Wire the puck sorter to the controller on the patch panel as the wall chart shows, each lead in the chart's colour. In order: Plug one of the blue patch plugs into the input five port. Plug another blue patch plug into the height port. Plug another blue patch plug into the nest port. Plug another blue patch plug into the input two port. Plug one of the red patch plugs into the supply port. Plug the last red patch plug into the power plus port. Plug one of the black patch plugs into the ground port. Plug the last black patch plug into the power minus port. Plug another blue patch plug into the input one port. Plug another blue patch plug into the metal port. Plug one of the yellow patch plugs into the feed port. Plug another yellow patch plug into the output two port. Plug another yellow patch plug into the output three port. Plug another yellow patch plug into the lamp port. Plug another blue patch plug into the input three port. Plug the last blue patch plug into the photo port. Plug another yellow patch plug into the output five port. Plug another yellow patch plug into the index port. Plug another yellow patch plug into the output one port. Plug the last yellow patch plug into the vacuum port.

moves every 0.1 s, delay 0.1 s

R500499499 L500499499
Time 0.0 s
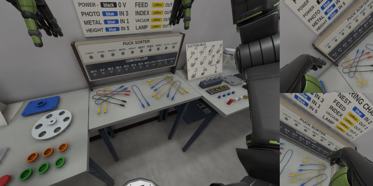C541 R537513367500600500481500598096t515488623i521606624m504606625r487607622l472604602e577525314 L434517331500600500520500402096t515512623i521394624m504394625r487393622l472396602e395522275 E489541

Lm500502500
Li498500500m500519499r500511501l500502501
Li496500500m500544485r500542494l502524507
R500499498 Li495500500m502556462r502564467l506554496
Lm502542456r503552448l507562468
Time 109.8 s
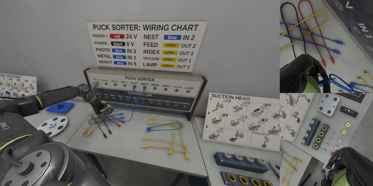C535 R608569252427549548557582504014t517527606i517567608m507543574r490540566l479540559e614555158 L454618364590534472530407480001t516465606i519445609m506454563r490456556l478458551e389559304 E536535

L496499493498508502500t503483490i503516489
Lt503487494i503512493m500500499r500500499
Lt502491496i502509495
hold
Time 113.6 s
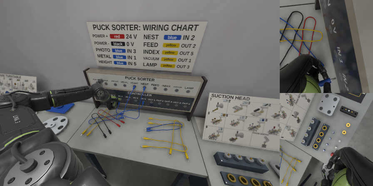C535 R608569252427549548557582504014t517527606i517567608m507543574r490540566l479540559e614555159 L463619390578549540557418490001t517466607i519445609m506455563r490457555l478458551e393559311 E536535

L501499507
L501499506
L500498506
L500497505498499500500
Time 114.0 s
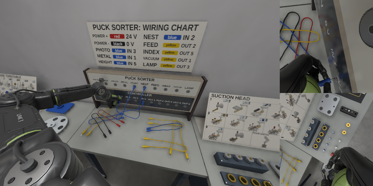C535 R608569252427549548557582504014t517527606i517567608m507543574r490540566l479540559e614555158 L463619393578549540557418490001t517466607i519445609m506455563r490457555l478458551e395559313 E536535

L500496505497498500500t503489495i501510494
L500497504498498500500t502488494i502512492
Lt503486493i503514491
Lt503484492i504515490
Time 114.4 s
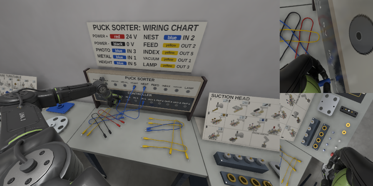C535 R608569252427549548557582504014t517527606i517567608m507543574r490540566l479540559e614555159 L463619394577550540557418494000t516465607i518445609m506455563r490457555l478458551e396559314 E536535

Lt503483490i504517488
Lt503482490
Lt503488494i503511492m500500502r500501502l501500501
Lt501498499i500498497m500501507r500502506l501502505
Lt501506501i499489499m500501507r500501506l501503506
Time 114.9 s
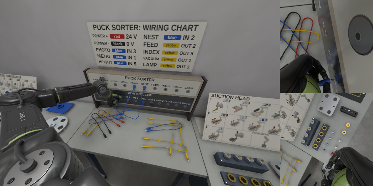C535 R608569252427549548557582504014t517527606i517567608m507543574r490540566l479540559e614555159 L463619394577550540557418494000t516465606i518445609m506455564r490457556l478458551e396559314 E536535

Lt501508501i499488499r500502508l501502506
Lt501509501i499489500m500500502
Lt500504500i499496500m500500505
Lt500501499l500500502
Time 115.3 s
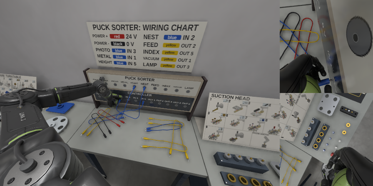C535 R608569252427549548557582504014t517527606i517567608m507543574r490540566l479540559e614555158 L463619394577550540557418494014t517473607i517432607m506456570r490460565l479461558e396559314 E536535

Lt500500499i500501500r500500501
L500499497501501500500
L499501495502501500500t500501500i500499500
L498502494502501500500i500499500
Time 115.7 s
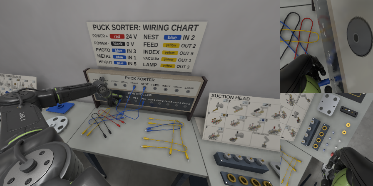C535 R608569252427549548557582504014t517527606i517567608m507543574r490540566l479540559e614555158 L463619394577550540557418493015t517474606i517432608m507457574r490460566l478461560e395559313 E536535

L498501494502502500500
L499500496
hold
hold
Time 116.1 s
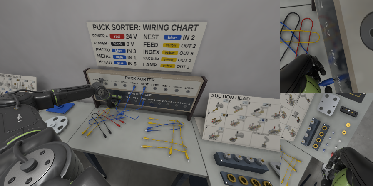C535 R608569252427549548557582504014t517527606i517567608m507543574r490540566l479540559e614555158 L463620392578549539557418490016t517474606i517431608m506456575r490460566l478461560e394559312 E536535

L500499499t500495500i500505500
hold
hold
Li500505500
Lt500504500i501505500
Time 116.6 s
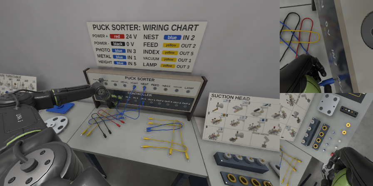C535 R608569252427549548557582504014t517527606i517567608m507543574r490540566l479540559e614555158 L463620392578549539557418490009t517470607i518436608m507456575r490460566l478461560e394559312 E536535

Lt500504500i501505500
Li501505500
Li500505500
Li500505500
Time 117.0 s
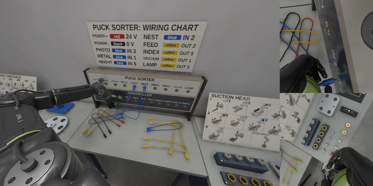C535 R608569252427549548557582504014t517527606i517567608m507543574r490540566l479540559e614555158 L463620392578549539557418490009t517473607i519442608m507456575r490460566l478461560e394559312 E536535

Li500505500
Li501505500
Li501505499
Lt500498499i500502499
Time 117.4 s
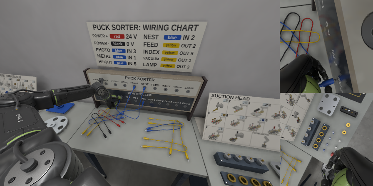C535 R608569252427549548557582504014t517527606i517567608m507543574r490540566l479540559e614555158 L463620392578549539557418490007t517474607i519447608m507457575r490460566l478461560e394559312 E536535

Lt501491497i501506496m500500498r500500498l501500498
Lt501485494i502512491m500500497r500500497
Lt502481492i504516488m500500497l501500497
Lt502483491i504518487m500500497r500500497l501500497
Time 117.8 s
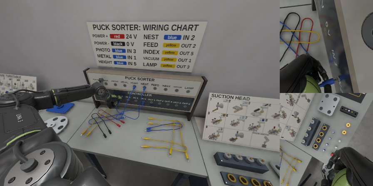C535 R608569252427549548557582504014t517527606i517567608m507543574r490540566l479540559e614555158 L463620392578549539557418490002t517468606i519447608m507456572r490460564l479461558e394559312 E536535

Lt502483490i504519486m500500497r500500497
Lt502483490m500500497r500500497l500500498
Li504520485m500500497r500500497l500500498
hold
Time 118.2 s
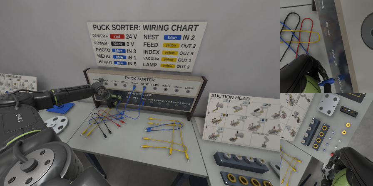C535 R608569252427549548557582504014t517527606i517567608m507543574r490540566l479540559e614555159 L463619392578549540557418490001t517467607i519446609m507456569r490460561l479461555e394559312 E536535

Lt503483489i505521484m500500497r500499497l500499498
hold
L501499503499499500500m500500497r500499498l500499498
L501499507498498500500
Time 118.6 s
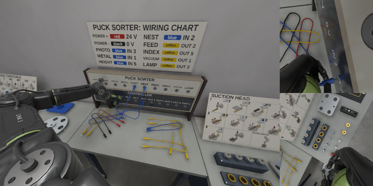C535 R608569252427549548557582504014t517527606i517567608m507543574r490540566l479540559e614555159 L463619392578549540557418490001t517467607i519447610m507456566r490459558l479460553e395559312 E536535

L501498509m500499498r500499498l500499499
L501497511
L501499511
L501501510t503483489m500499499r499498499l500499499
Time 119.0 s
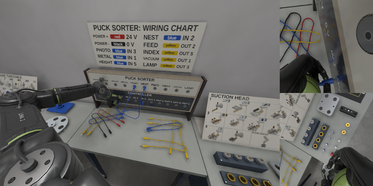C535 R608569252427549548557582505014t517527606i517567608m507543574r490540566l479540559e614555159 L463619394577550540557418492001t516467607i519446610m507455564r490458556l478459551e396559315 E536535

L502501508
L503500508
L503499509
L502498510
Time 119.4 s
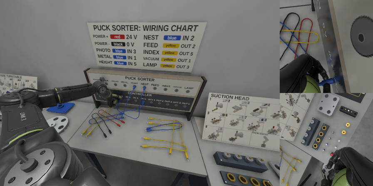C535 R608569252427549548557582505014t517527606i517567608m507543574r490540566l479540559e614555160 L463619395577550540557418492001t516467607i519446610m507454563r490457555l478458551e397559316 E536535

L502499510
L502500509
L501500505
L500500501
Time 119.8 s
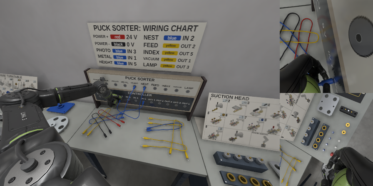C535 R608569253427549548557582505014t517527606i517567608m507543574r490540566l479540559e614555160 L463619396577550540557418492001t515466607i519446610m507454563r490457555l478458551e396559316 E536535

L500500500
hold
hold
hold
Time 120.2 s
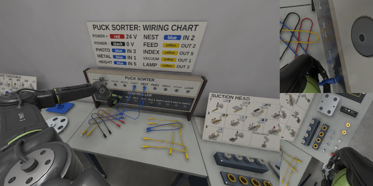C535 R608569252427549548557582504014t517527606i517567608m507543574r490540566l479540559e614555159 L463619394577550540557418492001t516467607i519446610m507455563r490457555l478458551e396559314 E536535

L500499499
L500499498
hold
Lt503483490i505520485
